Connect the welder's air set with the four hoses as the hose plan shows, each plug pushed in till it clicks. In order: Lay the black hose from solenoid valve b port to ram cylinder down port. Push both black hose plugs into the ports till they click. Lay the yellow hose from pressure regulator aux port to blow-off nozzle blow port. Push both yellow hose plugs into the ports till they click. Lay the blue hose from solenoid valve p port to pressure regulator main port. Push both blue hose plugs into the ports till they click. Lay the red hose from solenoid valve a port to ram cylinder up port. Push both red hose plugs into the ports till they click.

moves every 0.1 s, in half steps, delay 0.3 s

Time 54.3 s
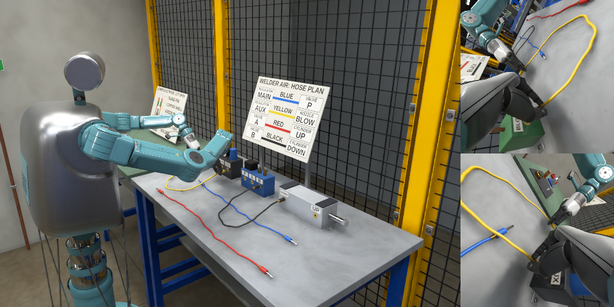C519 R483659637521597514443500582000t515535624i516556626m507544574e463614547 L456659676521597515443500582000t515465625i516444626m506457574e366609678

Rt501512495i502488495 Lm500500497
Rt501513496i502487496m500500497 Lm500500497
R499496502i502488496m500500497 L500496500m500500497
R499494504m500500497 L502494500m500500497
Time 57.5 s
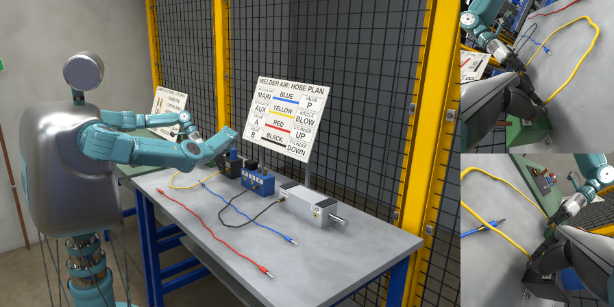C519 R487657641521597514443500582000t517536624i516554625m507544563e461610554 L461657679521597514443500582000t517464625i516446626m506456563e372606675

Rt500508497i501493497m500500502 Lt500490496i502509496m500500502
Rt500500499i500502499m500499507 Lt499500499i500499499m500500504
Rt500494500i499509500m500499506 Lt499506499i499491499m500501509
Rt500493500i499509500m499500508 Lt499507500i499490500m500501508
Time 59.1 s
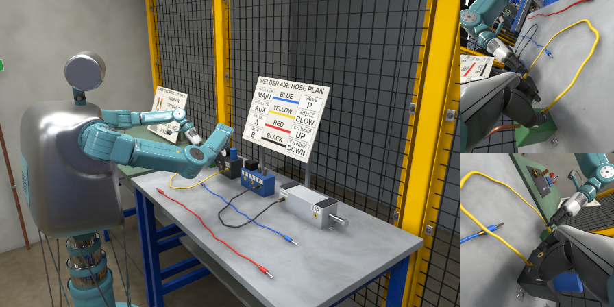C519 R485650639530593520443501582017t515525624i516569625m506544575e465613543 L458650677529593521443499582017t515475624i515431625m506456574e361605681

R491486496508498492500 L492486494
hold
R500500500500500500500 L500500502500500500500
hold
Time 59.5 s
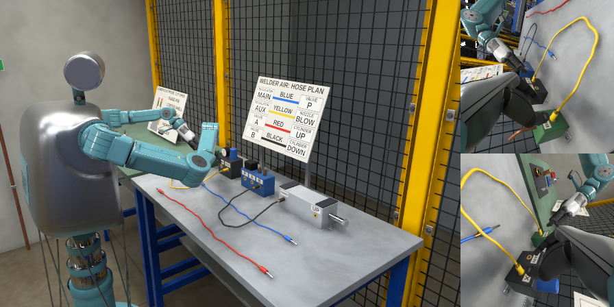C519 R481642637545584530443500582017t515525624i516569625m506544575e467615535 L455642675544584531443500582017t515475624i515431625m506456574e351605684

R500500500
B500499500
B499493500
B498483500
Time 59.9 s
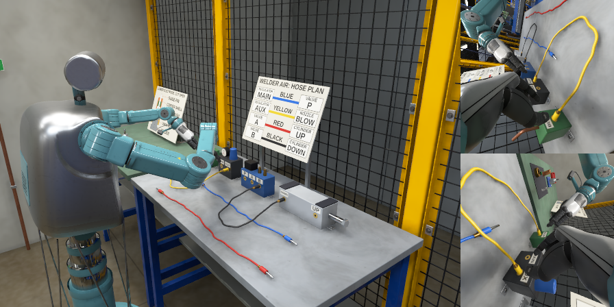C519 R481642637545584531443500582017t515525624i516569625m506544575e467615535 L455642675544584531443500582017t515475624i515431625m506456574e351605684

B497471500
B496459500
B495450500
B495444500
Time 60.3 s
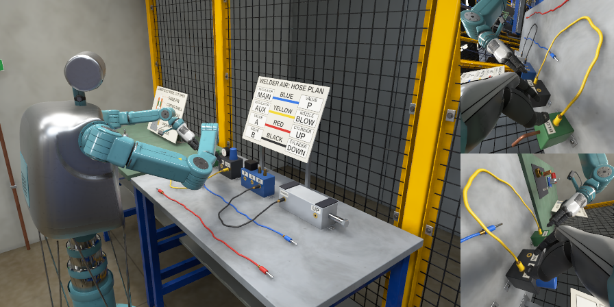C519 R484642631545584531443501582017t515525624i516569625m506544575e471615529 L458642669545584531443500582017t515475624i515431625m506456574e355605678

B495440500
B494438500
B494439500
B494442500
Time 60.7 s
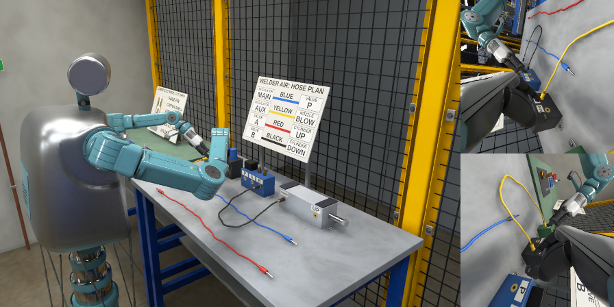C519 R497642609545584531443500582017t515525624i516569625m506544575e483615507 L471642647544584531443500582017t515475624i515431625m506456574e367605657

B495447500
B496454500
B497464500
B497474500
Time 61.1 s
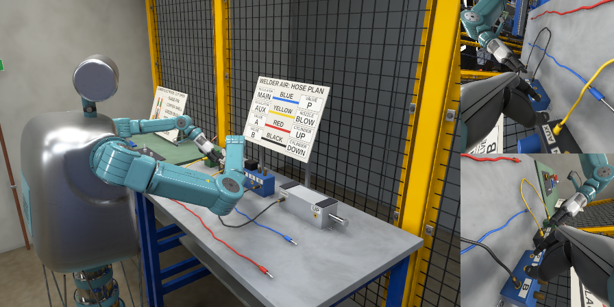C519 R510642586545584531443500582017t515525624i516569625m506544575e496615484 L484642624544584531443500582017t515475624i515431625m506456574e380605633

B498486500
hold
hold
R501500498500504500500 L499502502500496498500 B500500500
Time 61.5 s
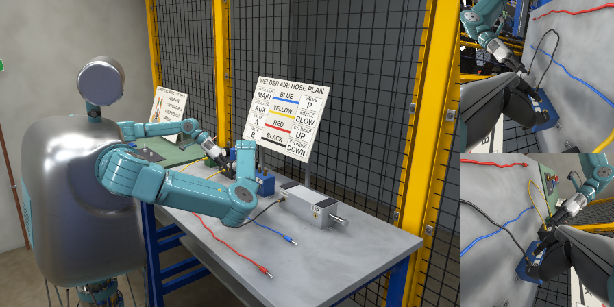C519 R516642575545584531443500582017t515525624i516569625m506544575e502615473 L490642613544584531443499582017t515475624i515431625m506456574e386605623

R507500486502508500500 L497500497499492496500
R512502472503516497500 L496502493501484496500
R514504466503524495500 L493504496500476492500
R516504459505530495500 L491504496499470490500
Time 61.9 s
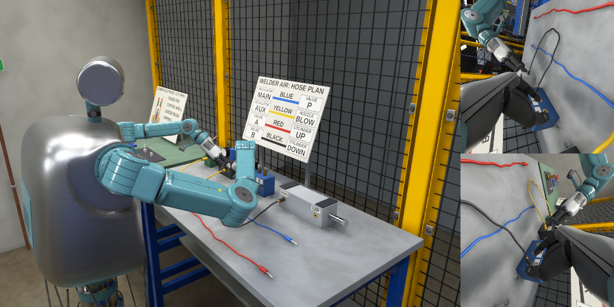C519 R516642574546584530445500584017t515525624i516569625m506544575e502615472 L489642613545584532441501580017t515475624i515431625m506456574e385605623

R521504451505534497500 L490504494499468488500
R522506447505536497500 L490504492501466487500
R522504449507536494500 L490506494501466487500
R523504451507534494500 L490506494499466486500
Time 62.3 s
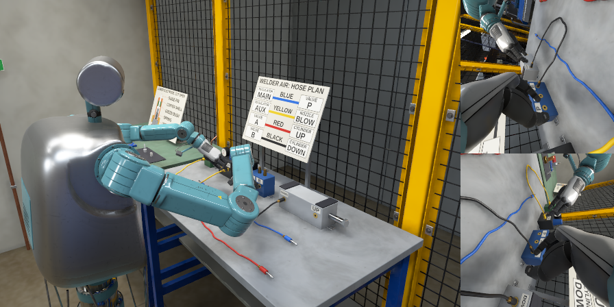C519 R520643565554581522464498593017t515525624i516569625m506544575e502619463 L488643612543581541426505567017t515475624i515431625m506456574e381608623

R525504450505534495500 L490504494499464486500
R524506449505536495500 L490504494501464487500
R522504449505536495500 L492504494501466487500
R522504449505536495500 L492504494501466487500
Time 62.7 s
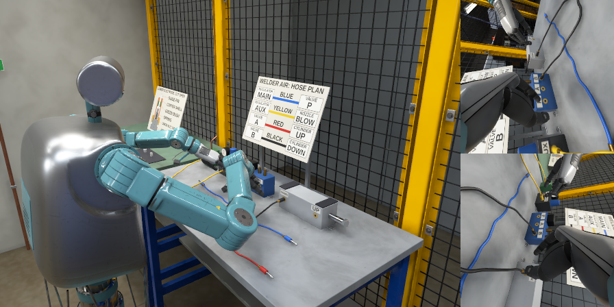C519 R526644553561578511489495599017t515525624i516569625m506544575e500623455 L485644611538577551412513545017t515475624i515431625m506456574e378615620

R523506451505536495500 L490506494501464487500
R523508451503536495500 L490508494502464491500
R523508451501534496500 L493508496501466496500
R523512453497534497500 L495512495502466501500
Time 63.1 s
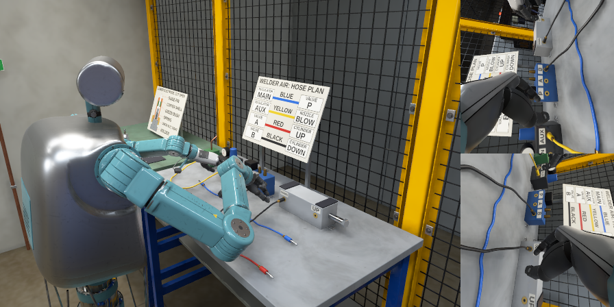C519 R531645542565576497516490598017t515525624i516569625m506544575e497627450 L483645610531574560405522522017t515475624i515431625m506456574e379624615

R524518455493534498500 L495516495502468510500
R524520455492532500500 L497520495502468516500e551510473
R522520455492532500500 L497520497502468518500e555504472
R522522457492532500500 L497520495502468518500e554506470
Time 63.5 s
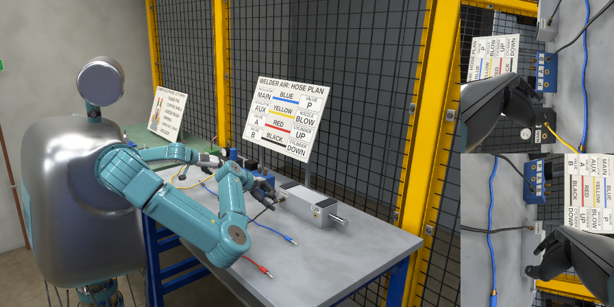C519 R536647531564574480540491591017t515525624i516569625m506544575e495630448 L481647609514573567402521498017t515475624i515431625m506456574e386631608

R522522457490532501500 L497520497501468518500
R521520462490528501500 L497520497501472518500
R518516466492524500500 L497516497500478515500
R513510476496518499500 L497512497501484510500
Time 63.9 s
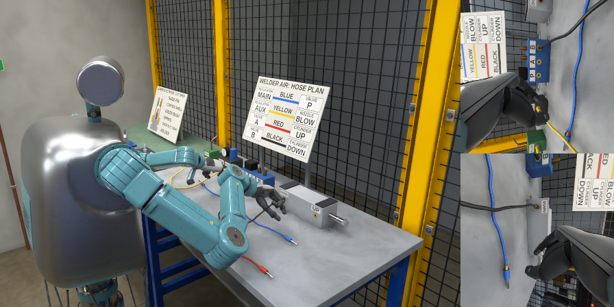C519 R540652521556573461560497580017t515525624i516569625m506544575e494631450 L479652609488573567404508474017t515475624i515431625m506456574e397632602

R509506485498512500500 L498506499501488506500
R504504493498506500500 L500504500501494504500
hold
L500500500
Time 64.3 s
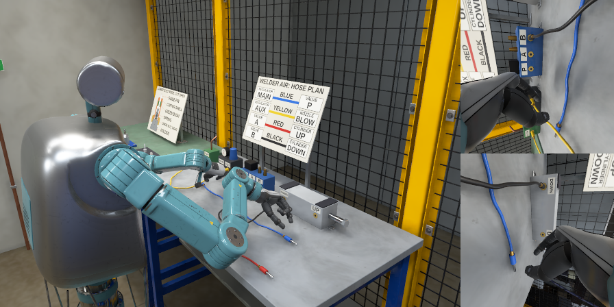C519 R543654515550571450571500571017t515525624i516569625m506544575e494632451 L478654608473571565408501462017t515475624i515431625m506456574e403632598

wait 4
R500500502
hold
hold
hold
R500512498t500501500
